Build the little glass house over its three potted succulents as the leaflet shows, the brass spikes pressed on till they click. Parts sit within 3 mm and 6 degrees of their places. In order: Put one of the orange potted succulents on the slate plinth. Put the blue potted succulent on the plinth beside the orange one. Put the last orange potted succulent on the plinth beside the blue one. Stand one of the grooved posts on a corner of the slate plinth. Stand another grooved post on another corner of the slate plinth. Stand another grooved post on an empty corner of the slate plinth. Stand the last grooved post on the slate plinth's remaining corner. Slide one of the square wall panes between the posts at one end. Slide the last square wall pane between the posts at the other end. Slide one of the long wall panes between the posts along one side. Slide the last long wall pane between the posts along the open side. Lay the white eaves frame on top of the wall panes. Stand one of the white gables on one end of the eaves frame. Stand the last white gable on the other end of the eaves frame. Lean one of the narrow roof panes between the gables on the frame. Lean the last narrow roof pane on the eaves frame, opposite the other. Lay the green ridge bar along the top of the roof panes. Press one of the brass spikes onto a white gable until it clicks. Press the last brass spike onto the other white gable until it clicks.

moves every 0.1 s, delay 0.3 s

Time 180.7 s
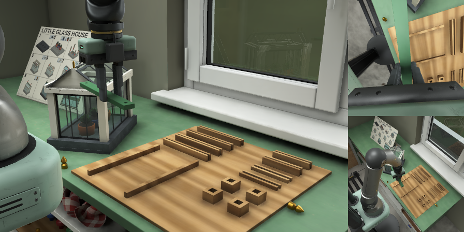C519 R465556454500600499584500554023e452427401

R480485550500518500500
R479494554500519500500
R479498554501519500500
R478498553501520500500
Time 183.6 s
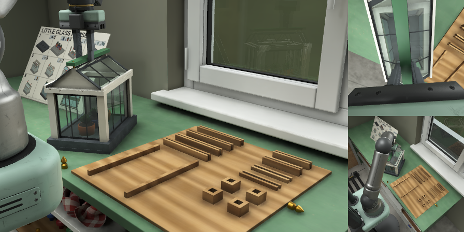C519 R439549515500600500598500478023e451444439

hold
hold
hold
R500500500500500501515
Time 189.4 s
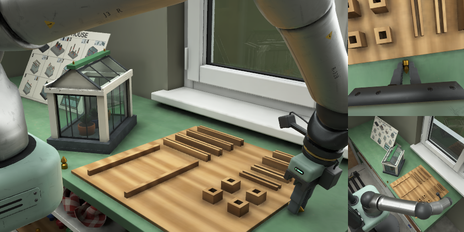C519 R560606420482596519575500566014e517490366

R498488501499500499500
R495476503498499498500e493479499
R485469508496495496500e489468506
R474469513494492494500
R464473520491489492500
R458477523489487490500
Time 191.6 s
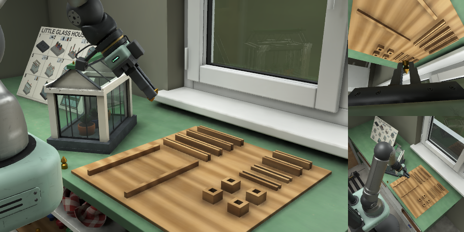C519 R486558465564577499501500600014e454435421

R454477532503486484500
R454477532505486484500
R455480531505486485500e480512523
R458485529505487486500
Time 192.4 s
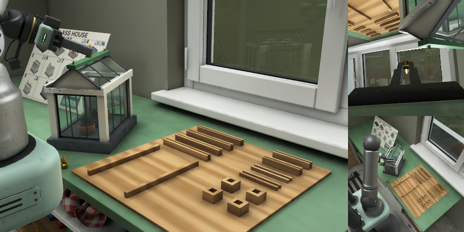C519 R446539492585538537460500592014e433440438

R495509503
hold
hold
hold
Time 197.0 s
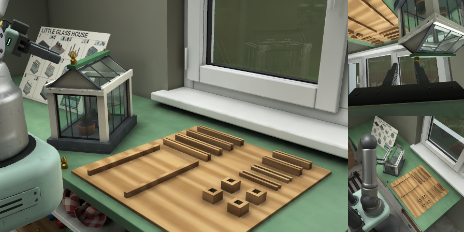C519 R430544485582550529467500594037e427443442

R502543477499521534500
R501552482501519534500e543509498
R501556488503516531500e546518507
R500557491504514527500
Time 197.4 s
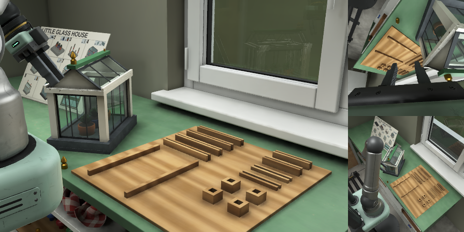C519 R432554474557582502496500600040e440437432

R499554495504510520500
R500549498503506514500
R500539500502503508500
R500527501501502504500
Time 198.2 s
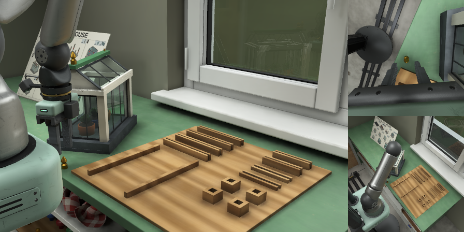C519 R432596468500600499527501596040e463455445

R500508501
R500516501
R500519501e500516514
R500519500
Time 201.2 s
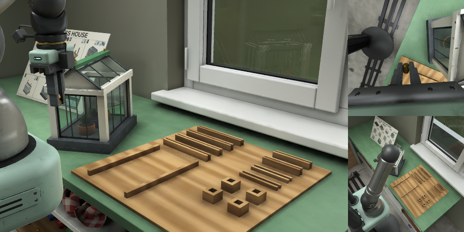C519 R432564469500600500527500596014e464438419

R504472523
R504477521
R504478521
R504480522500499500500
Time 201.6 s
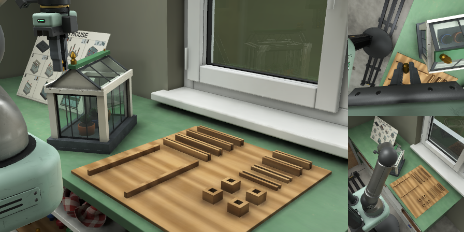C519 R433547476500600500527500596014e463434411

R505484525e509509513
R508491535
R510497546500499500500
R510502555
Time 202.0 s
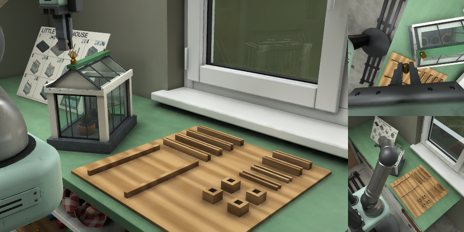C519 R435536487500600499526501597014e464435413

R511504559501499500500
R511505560501498500500
R511506560
R511506557501499499500
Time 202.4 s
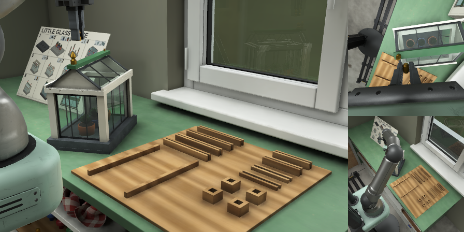C519 R438533503500600499524501597014e469445427

R510505551501499499500
R508506543501499499500
R506510536
R504515525501499500500
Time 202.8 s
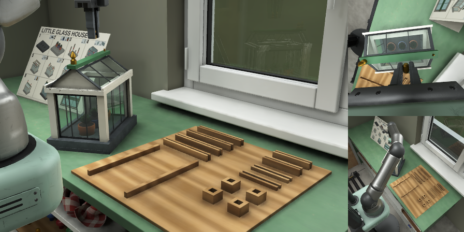C519 R443536532499600499522502597014e468460447

R503518514e499519512
R502512506
hold
hold
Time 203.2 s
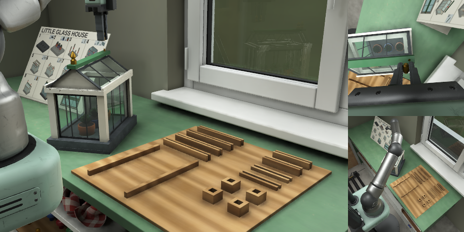C519 R446540548500600499521501598014e462473460

hold
R500502500
R500504500500499500500
R500505501
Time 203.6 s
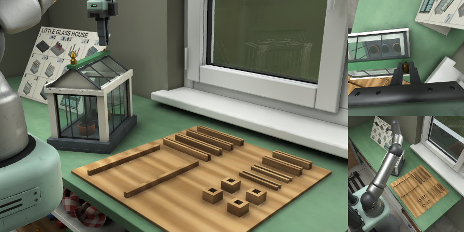C519 R446543549500600500521501598014e462476461

R500504501
R500504500
R500504500
R501505500
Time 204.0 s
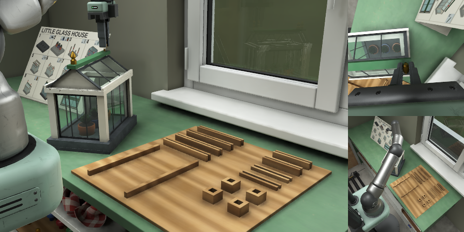C519 R446545549500600499520501598014e463477461

R500505500
R500505500
R500504500
R501504501
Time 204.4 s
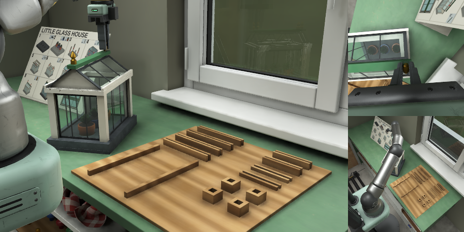C519 R446547549500600499520501598014e463477462

hold
hold
hold
R500501500
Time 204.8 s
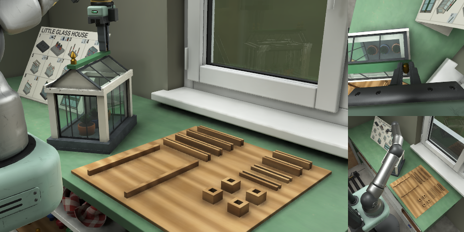C519 R446548549500600499520501598014e463478462

R499498499
hold
hold
hold
hold
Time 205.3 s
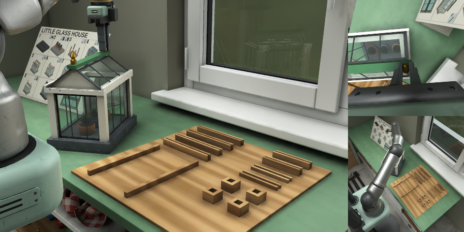C519 R446547549500600499520501598014e463477462

hold
R500500500
R500501500500500500516
hold
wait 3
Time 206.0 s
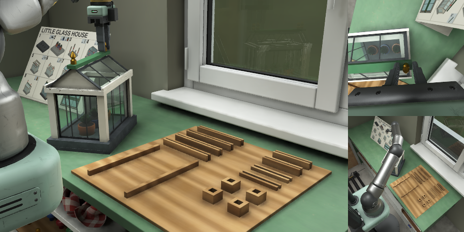C519 R446547549500600500520500598030e463477461

hold
R500490500
R499478499500500500508
R499469495
R499466491500500500519
R498464483
R496466477499500500509e506475480
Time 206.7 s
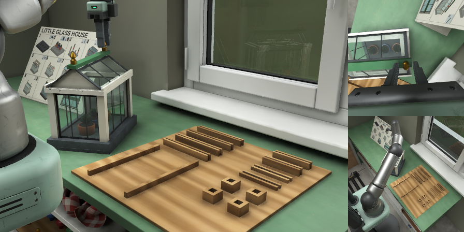C519 R446543549500600500520500598038e462475461

R496473479e506480482
R498482486e503486486
R499491493e502494492
hold
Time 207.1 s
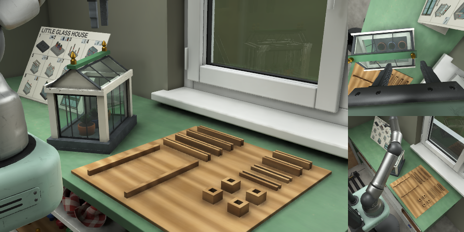C519 R445528542500600499520501598066e463465454

R500500500
R500500500500500500500
hold
hold
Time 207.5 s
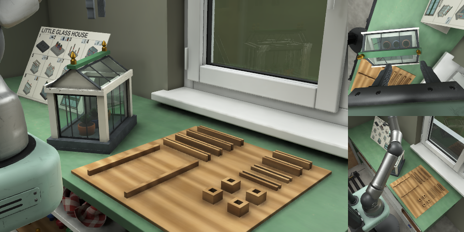C519 R444522538500600499520501598066e464462450

hold
hold
hold
hold
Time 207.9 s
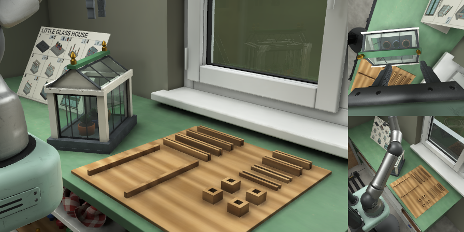C519 R444522538500600499520501598066e464462450

hold
hold
hold
hold
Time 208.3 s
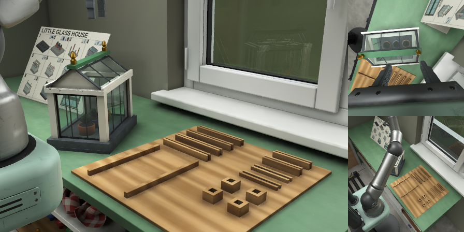C519 R444522538500600499520501598066e464462450

done
